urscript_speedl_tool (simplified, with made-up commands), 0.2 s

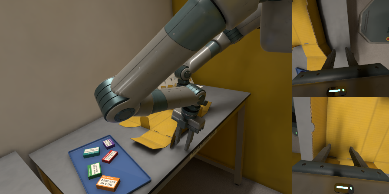R 155 569 1020, 0 100 0, -73 0 68, 78. L 95 557 758, -19 97 18, 70 26 -66, 40. Base. Camera 584, -5 38 92, 99 12 0

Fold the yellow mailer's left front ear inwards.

right: speedl(in_tool([0.000, 0.000, 0.000, 0.00, 0.00, 0.00]), a=5)
right: rq_move(100)
left: speedl(in_tool([-0.024, -0.083, 0.022, 0.00, 0.00, 0.00]), a=5)
left: rq_move(176)
set_base([0.000, 0.000, 0.00])
